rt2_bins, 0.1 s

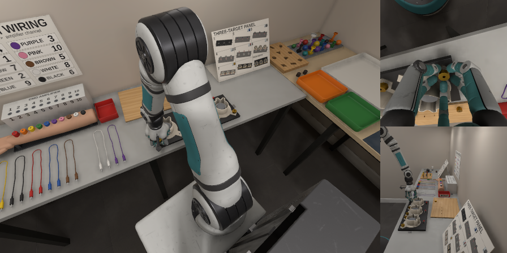R 486 -34 40, 13 -5 -99, 98 17 12, 30, tips 0 -22 146, 22 -7 146, 14 19 146, -13 18 146, -22 -6 146. Base. Head -37 54. Camera 1 143 816, 47 -36 -80, -60 -80 0

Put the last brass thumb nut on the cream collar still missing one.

0 130 128 138 128 128 128 207 128 127 128 128 128 128 128 128 128 128 128 128 128 128 128 128 128 128 128 128
